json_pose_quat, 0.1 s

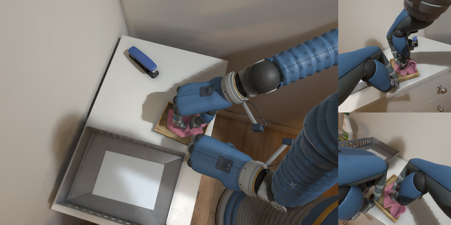R 623 258 40, -9 16 -98, 59 80 8, 0, tips 26 63 197, 31 89 199, 11 72 102, -18 69 91. L 538 251 31, 32 -4 -95, -72 -66 -21, 0, tips 26 -63 197, 30 -89 200, 11 -72 102, -19 -69 90. Camera 469 417 817, 27 -15 -95, -49 -87 0
{"right": {"position": [0.623, 0.258, 0.040], "rotation": [0.068, -0.307, -0.947, -0.063], "gripper": 0.000, "thumb": [0.026, 0.063, 0.197], "index": [0.031, 0.089, 0.199], "middle": [0.011, 0.072, 0.102], "ring": [-0.018, 0.069, 0.091]}, "left": {"position": [0.538, 0.251, 0.031], "rotation": [0.049, -0.899, 0.407, -0.155], "gripper": 0.000, "thumb": [0.026, -0.063, 0.197], "index": [0.030, -0.089, 0.200], "middle": [0.011, -0.072, 0.102], "ring": [-0.019, -0.069, 0.090]}}

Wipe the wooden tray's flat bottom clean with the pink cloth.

{"right": {"position": [0.631, 0.254, 0.038], "rotation": [0.070, -0.308, -0.947, -0.059], "thumb": [0.028, 0.072, 0.194], "index": [0.032, 0.081, 0.196], "ring": [-0.018, 0.069, 0.090]}, "left": {"rotation": [0.050, -0.899, 0.407, -0.155], "thumb": [0.027, -0.071, 0.195], "index": [0.031, -0.080, 0.198], "middle": [0.011, -0.072, 0.101]}}
